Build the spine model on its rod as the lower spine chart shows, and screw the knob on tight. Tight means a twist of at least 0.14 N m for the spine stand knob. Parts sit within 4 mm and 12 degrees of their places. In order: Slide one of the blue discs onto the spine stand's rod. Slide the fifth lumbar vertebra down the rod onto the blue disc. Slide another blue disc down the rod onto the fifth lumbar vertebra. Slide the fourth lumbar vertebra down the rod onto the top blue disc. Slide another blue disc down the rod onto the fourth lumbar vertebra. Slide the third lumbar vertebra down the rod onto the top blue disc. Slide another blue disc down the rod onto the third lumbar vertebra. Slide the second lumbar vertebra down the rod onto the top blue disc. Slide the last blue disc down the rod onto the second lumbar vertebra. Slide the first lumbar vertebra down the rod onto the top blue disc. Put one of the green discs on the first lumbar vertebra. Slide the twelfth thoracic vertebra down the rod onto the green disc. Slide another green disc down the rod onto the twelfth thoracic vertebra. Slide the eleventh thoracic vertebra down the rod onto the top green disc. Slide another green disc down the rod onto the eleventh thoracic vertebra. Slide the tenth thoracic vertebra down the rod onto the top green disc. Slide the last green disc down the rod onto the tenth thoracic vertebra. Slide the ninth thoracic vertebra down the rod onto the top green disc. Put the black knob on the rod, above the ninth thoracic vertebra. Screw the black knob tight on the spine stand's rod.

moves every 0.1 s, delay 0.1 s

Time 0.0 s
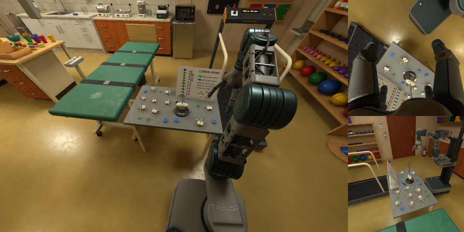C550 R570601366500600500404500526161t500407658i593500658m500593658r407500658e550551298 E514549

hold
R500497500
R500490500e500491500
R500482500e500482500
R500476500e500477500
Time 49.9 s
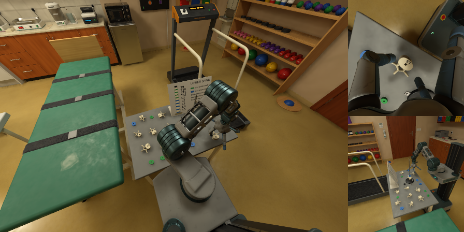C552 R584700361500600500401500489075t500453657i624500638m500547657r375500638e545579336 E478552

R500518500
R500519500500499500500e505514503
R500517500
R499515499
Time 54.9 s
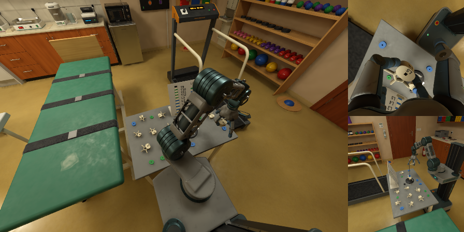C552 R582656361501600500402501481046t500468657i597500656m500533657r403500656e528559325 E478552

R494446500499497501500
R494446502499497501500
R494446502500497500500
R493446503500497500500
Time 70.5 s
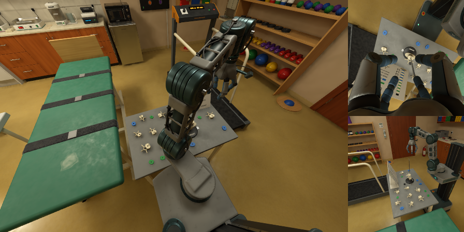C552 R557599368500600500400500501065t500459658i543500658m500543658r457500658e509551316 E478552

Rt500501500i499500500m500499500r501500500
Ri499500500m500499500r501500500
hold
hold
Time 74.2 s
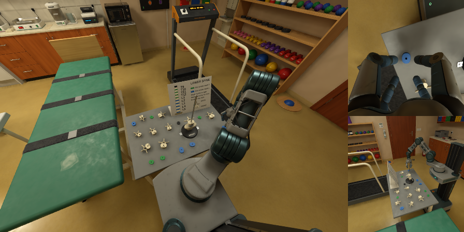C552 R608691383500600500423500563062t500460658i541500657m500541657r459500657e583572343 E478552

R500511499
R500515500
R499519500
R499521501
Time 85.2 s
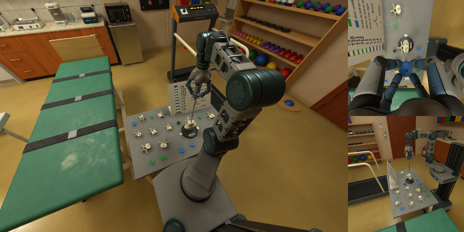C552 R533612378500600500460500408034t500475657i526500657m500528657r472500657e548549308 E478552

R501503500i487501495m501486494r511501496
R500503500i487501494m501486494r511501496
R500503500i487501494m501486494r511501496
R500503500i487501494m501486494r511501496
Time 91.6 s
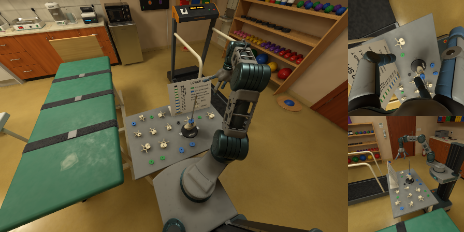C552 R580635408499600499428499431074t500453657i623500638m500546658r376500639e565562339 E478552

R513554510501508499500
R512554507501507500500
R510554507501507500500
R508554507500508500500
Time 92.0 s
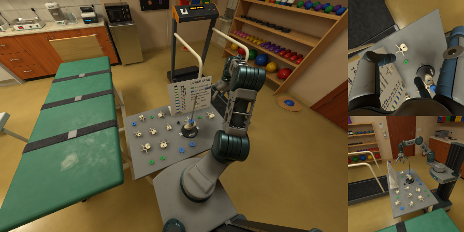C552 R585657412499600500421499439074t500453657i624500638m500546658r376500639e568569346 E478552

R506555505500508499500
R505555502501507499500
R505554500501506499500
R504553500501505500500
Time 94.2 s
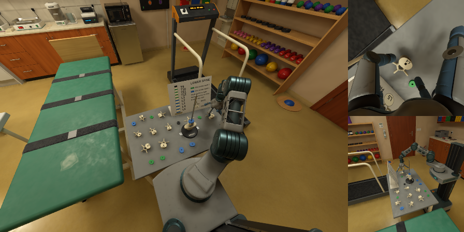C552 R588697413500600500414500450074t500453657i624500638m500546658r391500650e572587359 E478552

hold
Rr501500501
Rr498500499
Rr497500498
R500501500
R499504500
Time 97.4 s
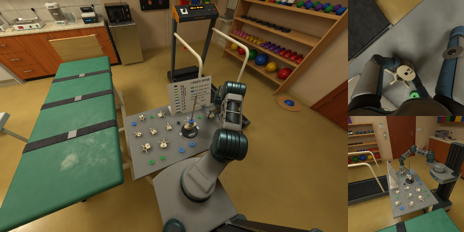C552 R587710414500600500414500450047t500468658i624500638m500533658r377500639e573596363 E478552

Rt500512495m500480492r507500506
Ri493500505m500481492r507500505
Rt500512496i493500505m500480492r507500505
Ri493500505r507500505
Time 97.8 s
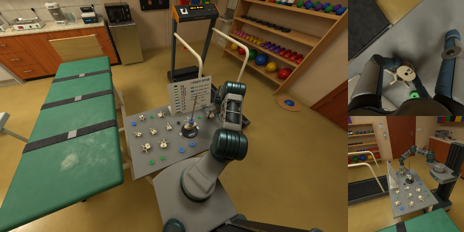C552 R587711414500600500414500450044t500469657i615500645m500532657r385500645e573596363 E478552

Ri493500505r507500505
Ri493500505r507500505
Ri493500504r507500504
Ri493500504r507500504
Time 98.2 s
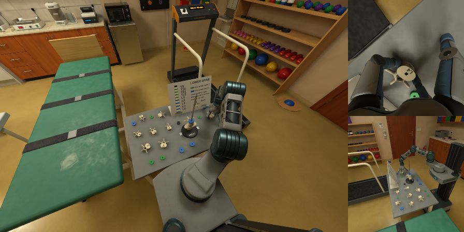C552 R587711414500600500414500450044t500469657i606500651m500532658r394500651e573596363 E478552

Ri492500504r508500504
R500497500
R500492499i494500503r506500503
R500483500
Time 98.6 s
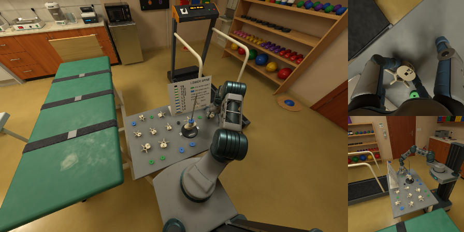C552 R587709413500600500414500450044t500469657i600500654m500532658r400500654e573595362 E478552

R500473501
R499463500
R499454500500501500500
R498449499499502500500
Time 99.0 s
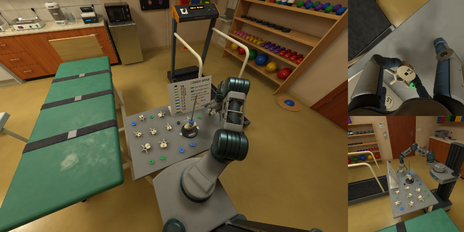C552 R587692414500600501413500450044t500469657i597500656m500532658r402500656e572586358 E478552

R498447498499502500500
R497447497
R496446497499502500500
R495446497
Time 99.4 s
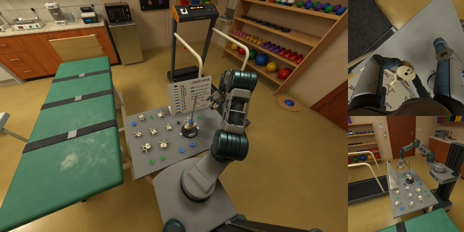C552 R586672413500600500412501452044t500469657i597500656m500532658r402500656e569574351 E478552

R494446496499502500500
R494446495500502500500
R494446494500502501500e497484482
R493447494499502501500e497486484
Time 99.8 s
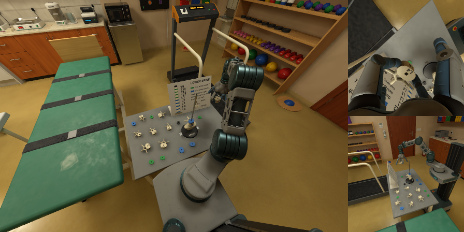C552 R583650411500600501411501455044t500469657i597500656m500532658r403500656e566565343 E478552

R492448492499502500500e495487485
R488448490499502500500e492487485
R487449488
R485450487499502500500
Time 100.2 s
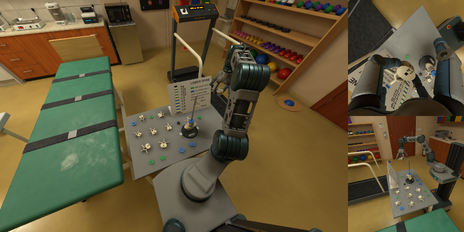C552 R579629407500600501410501457044t500469657i597500656m500532658r403500656e563559336 E478552

R481452486
R477453484500502501500
R473456482
R470459480499502500500
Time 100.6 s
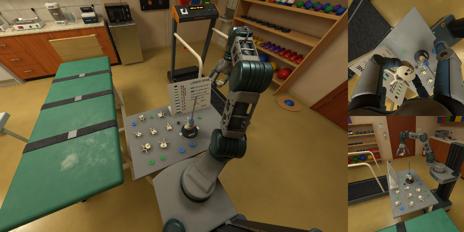C552 R570609400500600501408500460044t500469657i597500656m500532657r403500656e558555329 E478552

R465463478499502500500
R463468476499502500500
R460473474
R458480473499502500500
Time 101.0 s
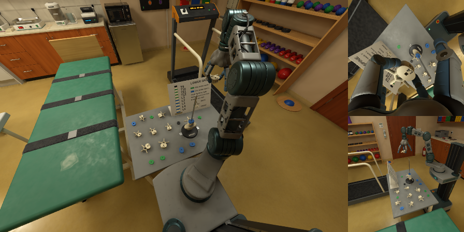C552 R555595390500600501407501462044t500469657i597500656m500532657r403500656e552551321 E478552

R455488473
R457501475499501501500
R462517478
R472528485
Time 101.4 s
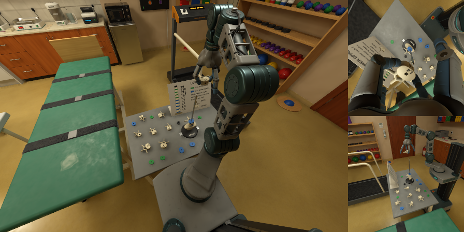C552 R537596380500600501407500464044t500469657i597500656m500532657r403500656e548549311 E478552

R485530492
R494525497
R499516499e505500499
R499508500
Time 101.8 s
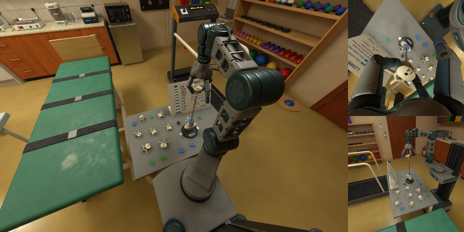C552 R533606378500600500407500464044t500469657i597500656m500532658r403500656e549549308 E478552

hold
hold
hold
hold
hold
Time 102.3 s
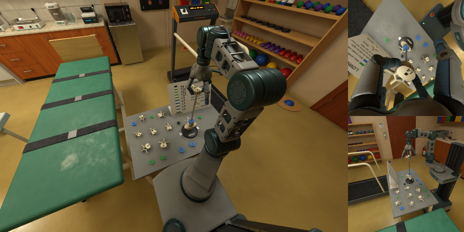C552 R533607378500600500407500464044t500469657i597500656m500532657r403500656e549549308 E478552

hold
R501501500
R501502500
R501502500
R500502500
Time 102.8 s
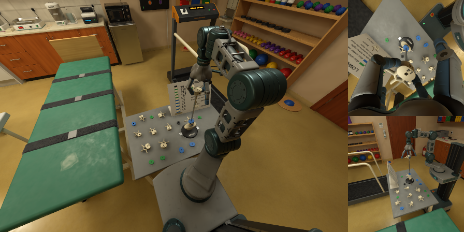C552 R533607378500600500407500464044t500469657i597500656m500532657r403500656e550549308 E478552

R500502500
R500502500
R500502499
R500503499
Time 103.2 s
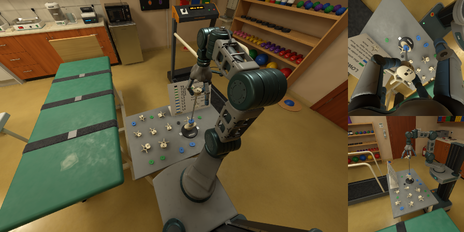C552 R533608378500600500407500464044t500469657i597500656m500532657r403500656e550549308 E478552

R500502500
R500502501
hold
hold
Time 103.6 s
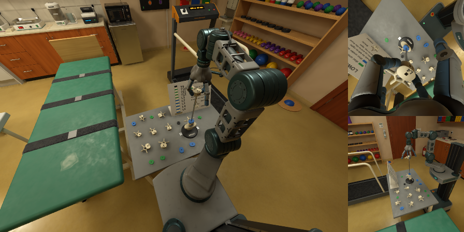C552 R533609378500600500407500464044t500469657i597500656m500532658r403500656e550549308 E478552

Rt500510496m500479491
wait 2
R500501500
R500503499
R500504499
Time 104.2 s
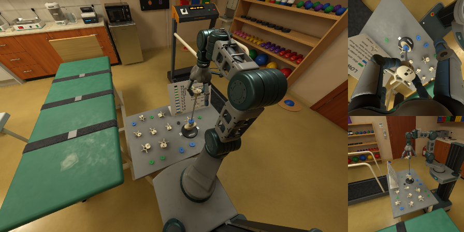C552 R533610378500600500407500464044t500469657i597500656m500532657r403500656e550549308 E478552

R500503499
R501503500
R501504500
R501504500
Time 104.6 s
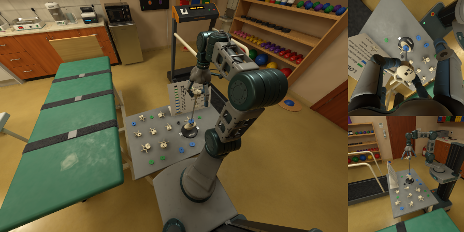C552 R533612378500600500407500464044t500469657i597500656m500532657r403500656e550549308 E478552

R501504500
R501504500
R501504500
R501505500
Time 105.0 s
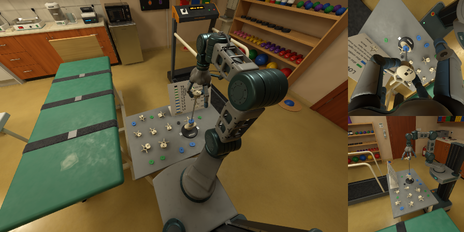C552 R533613378500600500407500464044t500469657i597500656m500532657r403500656e550549308 E478552

R501505500
R501505499
R501504499
R501504499
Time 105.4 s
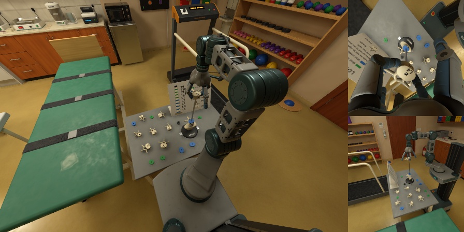C552 R533615378500600500407500464044t500469657i597500656m500532657r403500656e550549308 E478552

R501504499
hold
hold
hold
R501502499
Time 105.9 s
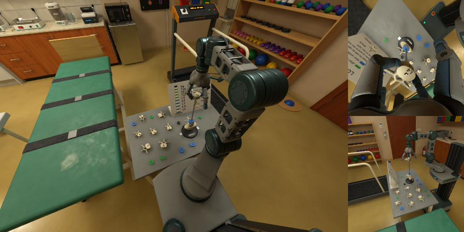C552 R533616378500600500407500464044t500469657i597500656m500532657r403500656e550549308 E478552

R501505499
R501509499
R501513499
R502516499
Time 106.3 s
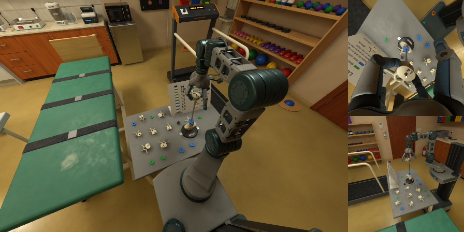C552 R533619378500600500407500464044t500469657i597500656m500532657r403500656e550549308 E478552

R502517499
R502517499
R501517499
R501516499
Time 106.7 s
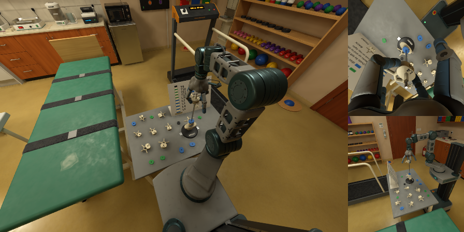C552 R533626378500600500407500464044t500469657i597500656m500532657r403500656e550549309 E478552

R501513499
R501509499
R501506499
hold
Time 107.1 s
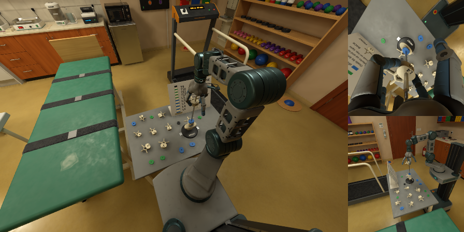C552 R533630378500600500407500464044t500469657i597500656m500532657r403500656e550549309 E478552

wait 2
Rt500507498m500483493
Rt500494503i499500501m500502502r501500501
Rt500471506i497500501m500530506r503500501
Rt500445502i497500502m500547505r504500502
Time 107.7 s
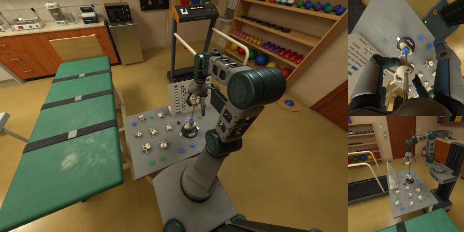C552 R533630378500600500407500464059t500460660i597500656m500537660r403500656e550549309 E478552

Rt500454500i497500501m500552499
Rt500469495m500538494
Rt500485496m500522494
hold
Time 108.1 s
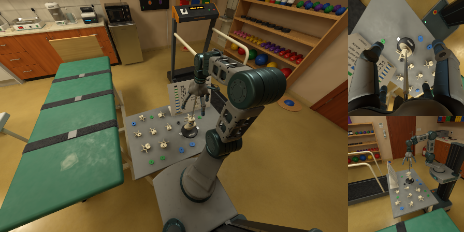C552 R533630378500600500407500464160t500410659i594500657m500589659r407500658e550549309 E478552

hold
R500494500t500511499i488500500m500489499r512500499
R500487500t500512500r512500500
R499477500t500510500i488500500m500489500r511500500
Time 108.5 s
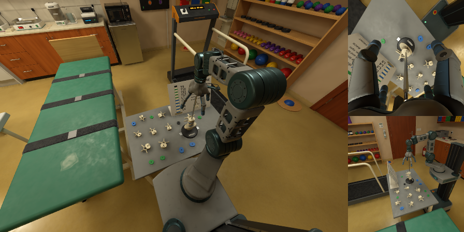C552 R533628378500600500407500464150t500416658i585500658m500585658r415500658e550549309 E478552

R499468499t500511500i489500500m500489500r511500500
R499458498t500511500i489500500m500488500r511500500
R499452496500499500500t500510500i489500500m500489500r510500500
R500451492500497500500t500510500i489500500m500489500r510500500
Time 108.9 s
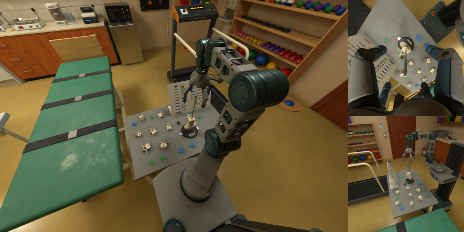C552 R533609376500600501407500463123t500429658i571500658m500571658r428500658e550549306 E478552

R502454486499496499500t500511500i489500500m500489500r510500500
R503466473499496500500t500510500i489500500m500489500r510500500
R504481462499496500500t500511500i489500500m500489500r510500500
R505501455499495500500t500511500i488500500m500489500r511500500e519505462
